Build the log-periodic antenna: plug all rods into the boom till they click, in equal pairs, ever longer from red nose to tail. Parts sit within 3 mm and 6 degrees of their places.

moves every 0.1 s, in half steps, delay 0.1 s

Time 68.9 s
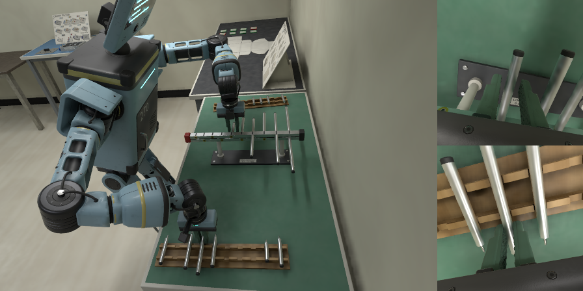C538 R465700383500600500400500508010e396619360 L495679502500600500599500488024e487612578

R507458510 L503446505
R519446528 L508426516e497456517
R533448545 L524434535
R543456556 L544462557501498497500
R545464563498502501500e561512512 L556492576499496496500
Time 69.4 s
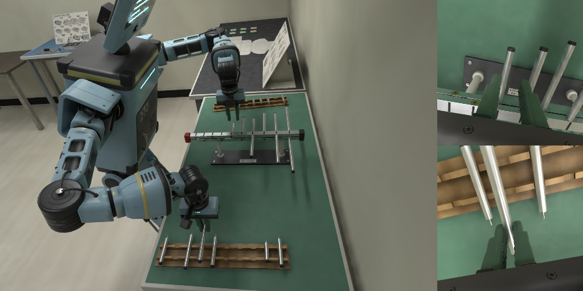C538 R469689388501600500400500508010e398619361 L498664505501600500599499488024e486604582

R547464565e565508514 L559510581498498494500
R547466562 L558522579500498493500
R545470563 L557526577500498493500
R548470564 L557526577499498491500e480510552
R548472564 L557532577500496493500e479510548
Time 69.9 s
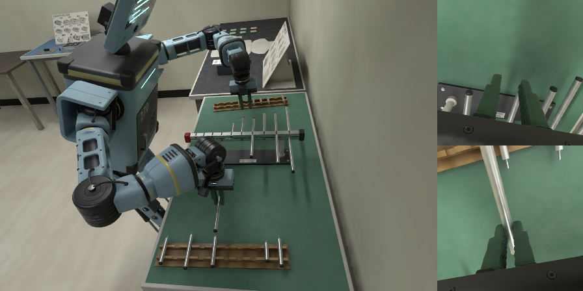C538 R482679406500600500400500509010e417622365 L513666527506600499599494490024e482606599

R548472564500502500500 L557532577500496493500e481514540
R548472564 L556532576500498493500e480516538
R548474567 L556534576500498490500e482516534
R548476567 L556536576500496490500e484516530
R549476566 L556532576500496493500
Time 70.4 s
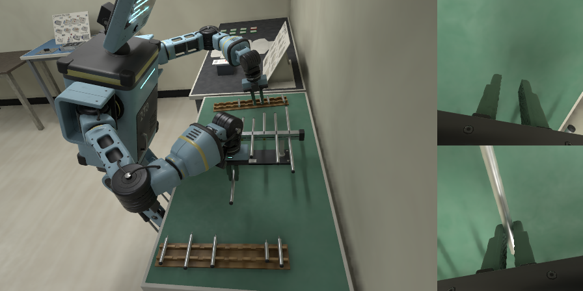C538 R495672424500600500401500510010e436623376 L529676548514599499599486493024e476610610

R550476567 L557530577500496493500
R549480568500502500500 L557530577500498493500
R549482566 L556530576499498491500
R549484566 L556528576499496491500
R550484567e548484567 L556526578500496493500e497512499
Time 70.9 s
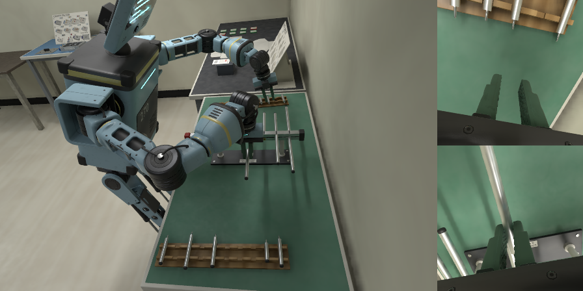C538 R509666443499600500401499511010e453622392 L545685569520598499598480496024e473615615

R550490570501502497500e545484571 L558522579500498493500e503510493
R550496570e541488574 L558520579500498493500e507514486
R542506558e533496567 L549516568e510516483
R532506541 L535506549
R517508522500500500500 L520502525502500499500
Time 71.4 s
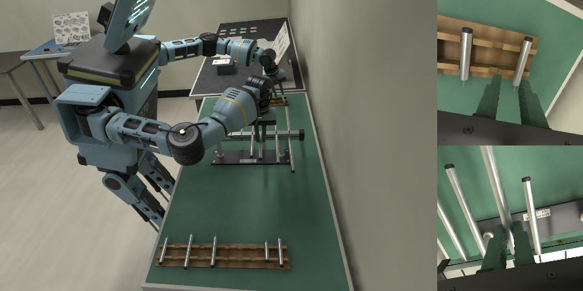C538 R523664461500600500401500512010e465619411 L560690591525597499597475498024e474619613

hold
L502498499
hold
hold
R501500502
